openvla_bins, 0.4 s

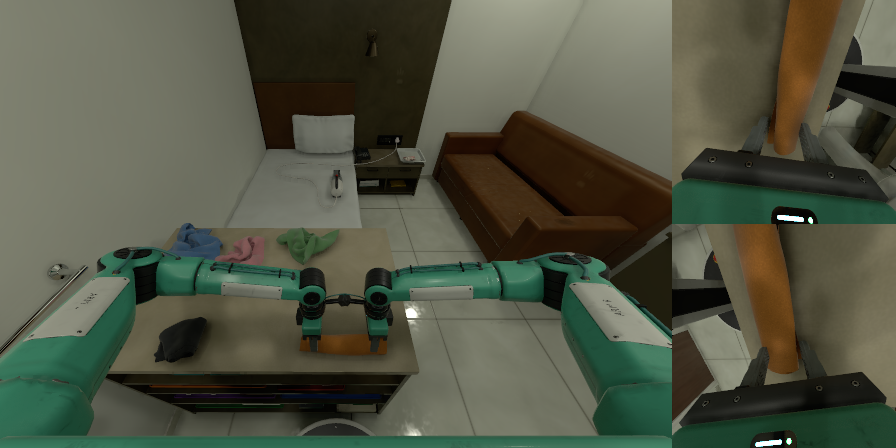R 108 337 658, 0 88 48, 0 -48 88, 46. L -62 336 660, 0 87 49, 0 49 -87, 46. Base. Head 0 42. Camera 1520, 0 -74 -67

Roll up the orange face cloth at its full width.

128 124 134 166 128 128 127 128 123 133 166 129 127 129 128 128 128 128 128
